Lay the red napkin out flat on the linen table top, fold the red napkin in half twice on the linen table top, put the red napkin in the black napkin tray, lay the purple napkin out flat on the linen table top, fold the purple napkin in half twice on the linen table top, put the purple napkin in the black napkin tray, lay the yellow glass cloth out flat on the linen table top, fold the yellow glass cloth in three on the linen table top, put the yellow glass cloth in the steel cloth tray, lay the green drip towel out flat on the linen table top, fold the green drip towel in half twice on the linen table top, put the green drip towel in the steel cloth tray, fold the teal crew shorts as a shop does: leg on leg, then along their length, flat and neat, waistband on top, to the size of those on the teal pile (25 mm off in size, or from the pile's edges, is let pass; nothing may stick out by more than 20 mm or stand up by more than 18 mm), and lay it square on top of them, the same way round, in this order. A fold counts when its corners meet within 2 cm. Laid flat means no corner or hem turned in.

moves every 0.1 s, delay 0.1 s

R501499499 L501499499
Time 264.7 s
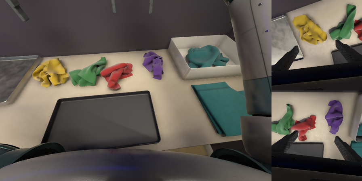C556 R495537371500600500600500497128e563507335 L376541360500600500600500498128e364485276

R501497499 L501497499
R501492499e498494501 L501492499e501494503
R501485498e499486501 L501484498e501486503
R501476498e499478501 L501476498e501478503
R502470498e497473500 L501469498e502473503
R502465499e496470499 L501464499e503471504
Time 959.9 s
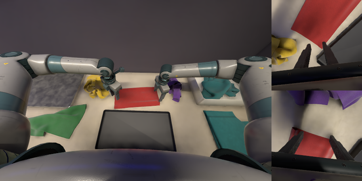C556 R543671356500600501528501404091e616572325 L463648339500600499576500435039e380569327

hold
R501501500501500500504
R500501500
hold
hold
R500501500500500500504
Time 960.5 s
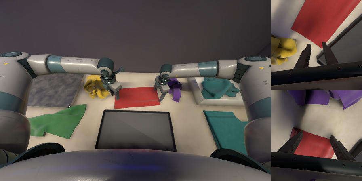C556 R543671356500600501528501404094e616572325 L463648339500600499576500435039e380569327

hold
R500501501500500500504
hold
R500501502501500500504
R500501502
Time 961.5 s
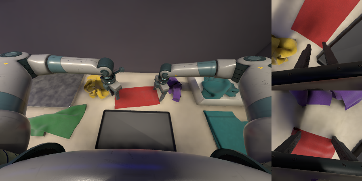C556 R543671357500600501528501404106e616572325 L463648339500600499576500435039e380569327

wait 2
L501500505501496500505
L501501512500492500500
L502503520500486500500
L503504526500481500500
L503506529500478500500
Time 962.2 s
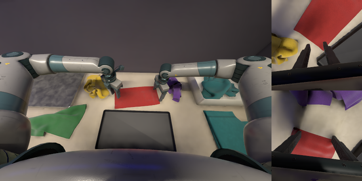C556 R543671357500600501528501404106e616572325 L464649343500600499583500443044e381569328

L503507530500477500504
L503509528501477500500
L503510526501477500503
L502511523501477500500
L502512521501477500500
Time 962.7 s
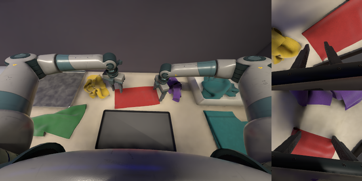C556 R543671357500600501528501404106e616572325 L465653355500600499596500473051e385572329

L502512518500477500500
L501513516500478500504e509508503
L501513514501480500500
L501514511501484500500
L501516509501490500500
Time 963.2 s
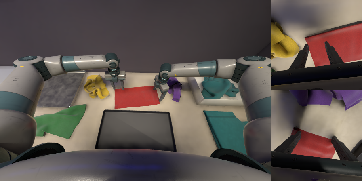C556 R543671357500600501528501404106e616572325 L465658363500600499600500504055e388576330

L500518507
L500519505500498500500
L500519504
L500517502
L500514501
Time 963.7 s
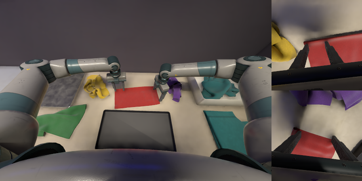C556 R543671357500600501528501404106e616572325 L466666365500600499599500511055e390580330

L500508500
hold
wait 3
L500499500
L500499501
L500499503
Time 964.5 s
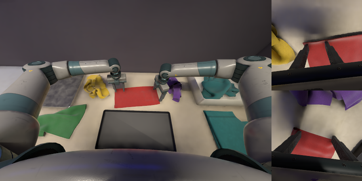C556 R543671357500600501528501404106e616572325 L465669366500600499599500511055e391582330

L499499504
L499499505
L499499505
L500499505
L500499505
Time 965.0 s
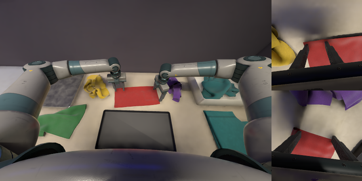C556 R543671357500600501528501404106e616572325 L465669368500600499599500511055e391582330

L500500505
hold
L500500502
hold
hold
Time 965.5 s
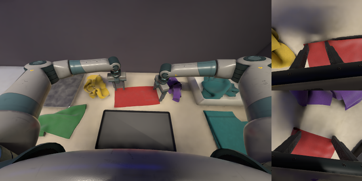C556 R543671357500600501528501404106e616572325 L465669370500600499599500511055e392582330

hold
L500499500
L499500501
L499501502
L499502502
L500503502
L500504501
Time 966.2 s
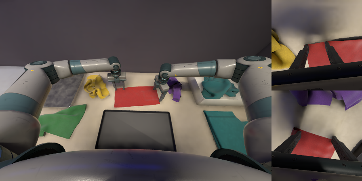C556 R543671357500600501528501404106e616572325 L465670371500600499599500511055e392583330

L500504500
L500504500
hold
hold
hold
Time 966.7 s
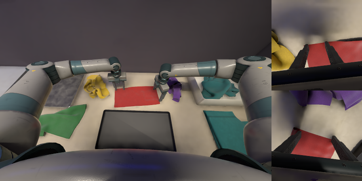C556 R543671357500600501528501404106e616572326 L465671371500600499599500511055e393583331

R500490499
R500480499500499500497
R499473500500495500500
R499475500500490500496
R497482502500484500500e497485505
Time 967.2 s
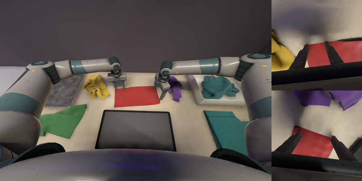C556 R542664357499600501533501406099e617568326 L465671371500600499599500511055e393583331

R496490504500480499496 Le501499501
R494495506500477499500
R492497508500476500497
R489498509500476500500
R488498510500476500496
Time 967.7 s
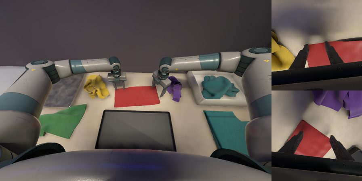C556 R540661360500600501558501418092e614564327 L465670371500600499599500511055e393582331

R486498511500476500500
R485498512500476500497
R484498513500477500500
R483498514500477500496
R482498514500476500500
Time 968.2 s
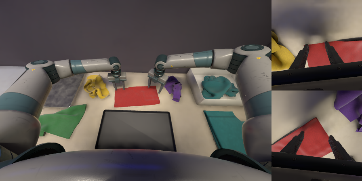C556 R535661365500600500582501442081e608564331 L465670371500600499599500511055e393582331

R482498514500476500497
R482498513500476500500
R481498513501476500496
R481499512501476500500
R481499511501476500496
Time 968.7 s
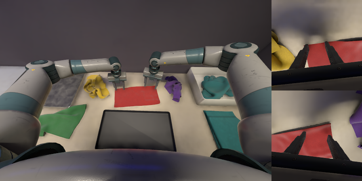C556 R527660370500600500596500474074e600563335 L465670371500600499599500511055e393582331

R483499509500477500500
R483500507500478499500
R482505506500483500500
R481511504500489500500
R483517503
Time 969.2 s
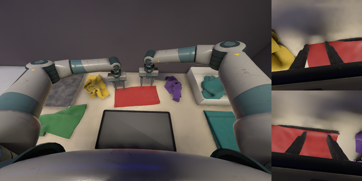C556 R519662374500600500600500505070e590565338 L465670371500600499599500511055e393582331

R486520502
R492519501
R496516500
R499511500501500500500
R500508499
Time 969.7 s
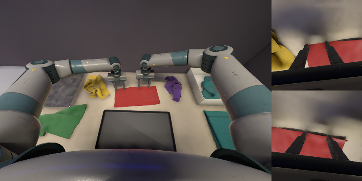C556 R515669375500600500600500507070e586569339 L465670371500600499599500511055e393582331

R500504499
hold
R500500499
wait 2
R505499499
R510500500
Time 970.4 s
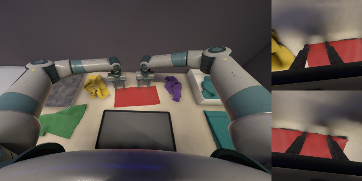C556 R515670375500600500600500507070e585571339 L465670371500600499599500511055e393582331

R518500500
R523500501e515496496
R527500501
R529500501
R529500501
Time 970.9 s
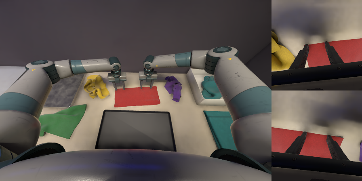C556 R522671375500600500600500507070e590570337 L465671371500600499599500511055e393582331

R528500501
R524500501
R519500500
R512500500
hold
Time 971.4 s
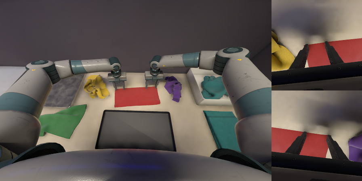C556 R532671376500600500600500507070e598569335 L465671371500600499599500511056e393582331

hold
R501500499
hold
hold
R501490499 L500492499
R501479500 L500481499
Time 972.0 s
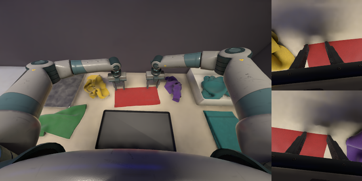C556 R534671376500600500600500507070e599569334 L465671371500600499599500511055e393582331

R500468500500501500500 L500470499501504499500
R499464498501503500500 L499466499501509499504
R498469495501505500500 L499472499501514499500
R497477493502506500503 L498479500501519499500
R495484490501507500500 L497486501502521499500
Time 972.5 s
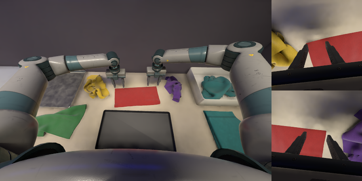C556 R534659376500600501600500503070e602562334 L465660371501600500600499501059e391577331

R493487487501507500500 L496489501502523499500
R491488483501507499496 L494490501502523499500
R490489480502507499495 L494491501502523499500
R488490478502507500500 L493491502502523499500
R488491477502508500500 L493492502501523499505
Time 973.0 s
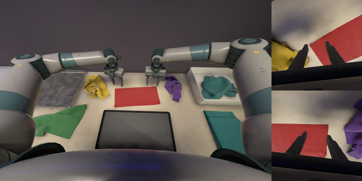C556 R530654370501600503600499493068e603559334 L463656372503600502595498468059e387574330

R486491475502508500500 L492493502501523499500e494492499
R485492474501507500500e492495504 L493494502502522499500
R483493473501507500500 L493494502502522499500
R483493473501507500500 L493495502502523499500
R482495472501508500500 L492496501502523499500
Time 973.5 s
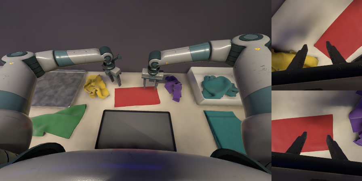C556 R524650360502600506598500482068e602556335 L460653373505600503580498440064e384570329

R482495473502508500503 L493496501502523499500
R481496474502507499500 L494496501502523499500
R481497475502507499500 L495497501502523499500
R481498477501507500496 L495497501502522499500
R481498479501508500495 L496498501502522499505e498495499
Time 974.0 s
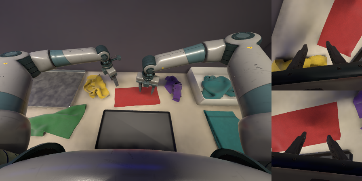C556 R517649349503600508596499472070e596556337 L457652374508600504555499417064e381569327

R481498482501508500500 L498498500501523499500
R480499484501507500500 L500498499501523499497
R479500486501507500500 L500499498501523500500
R477500488501507500500 L501500498501523500500
R474501489500507500500 L501501497500523500500
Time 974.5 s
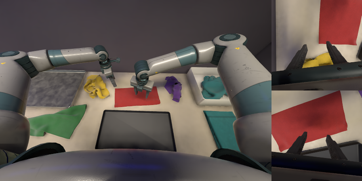C556 R508649343504599509592500461066e588558339 L456652374510599502525500403066e380568326

R472502489500508500500 L502501496500523500500
R470503488500508500500 L502502496500523500500
R468504488500507500500 L502502495500523500500
R466504489500507500500 L502503495500522500500
R465505491500507501500 L502504494500522500500
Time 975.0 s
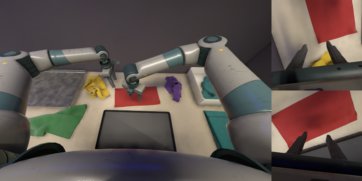C556 R496651338506599509587499452066e575561342 L457653373510599499492499400066e381568327

R463506492501507501500 L502504494500522500500
R461508492501507501500 L503505493501523500500e505500503
R459508492501507500500 L503505493501523500500
R458509493500508500500 L504506493500523500500
R457510494500508500500 L505506493500523500500
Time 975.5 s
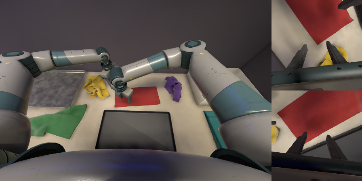C556 R480654335507599509582500443066e559566342 L457656371510599496461500408066e382569328

R457510495500507501500 L505507493500522500500
R463509496501506501500 L505506494500519500500
R471507496501505501500 L504504495500515500500
R482504497 L503502496500509500500
hold
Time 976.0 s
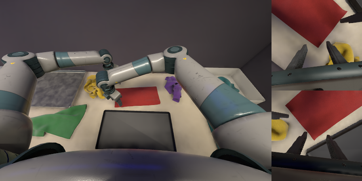C556 R465658334507599508576499435066e542571340 L459659369508599493437500423066e384570329

hold
hold
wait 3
R502499499
hold
L501499499
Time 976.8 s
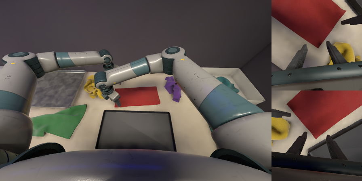C556 R463659333507599508576500435066e540572340 L459659368508599493435500424066e385571329

hold
hold
R501507500500500500503 L501506498500501500505
R502515500500500499508 L501514498500501500507
R502524500501500499500 L501524497499500499500
R502528501 L501528498
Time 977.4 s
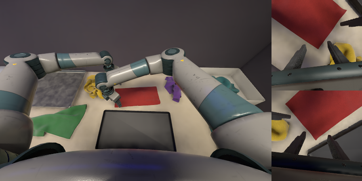C556 R463662334507599508576500435074e540573340 L459662368508599492435500424073e385572329

R502525501 L501525498
R502520500 L501518498
R501512499 L501511499
R501507499 L501507499
hold
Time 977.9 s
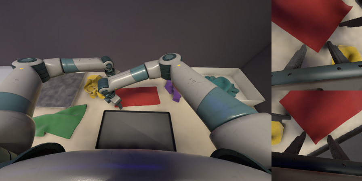C556 R464671334508599509576500435074e539579338 L459671368509599492435500424073e386577328

hold
hold
R501500499500500500490 L500501499500500500492
R500500499500500500490
hold
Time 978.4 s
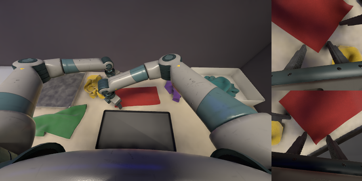C556 R464671334508599509576500435065e539579338 L459671368509599492435500424067e386578328

hold
L500501499500500500497
hold
R500500499500500500490 L500501499500500500490
R501500499500500500490 L501501499500500500490
R502500499500500500491 L501501498500500500490
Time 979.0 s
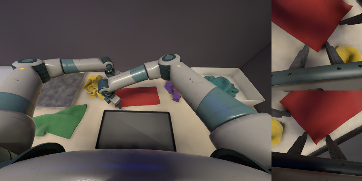C556 R463671334508599509576500435056e539579338 L459671368509599492435500424055e386578328

R501500499 L501501499e502499503
R501500499500500500490 L501501499500500500492
R501500499500500500492
R501500500500500500490 L501501498500500500492
R501500499
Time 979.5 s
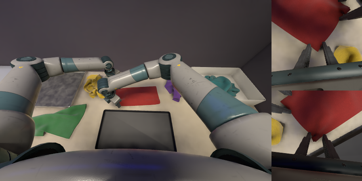C556 R464670334508599509576500435040e539578338 L459670368509599492435500424039e386576329

R501500499500500500490 L501501499500500500490
L501501499500500500490
R502500500500500500490 L501501499500500500490
R502500499500500500490
R501501499500500500492 L500501499500500500495
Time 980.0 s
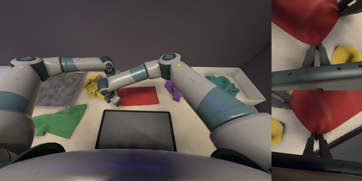C556 R464670334508599509576500435015e539578338 L459670368509599492435500424014e386576329

R501500499500500500492 L501501499
L501501499500500500495
L501501500
R501501497 L500501501
hold
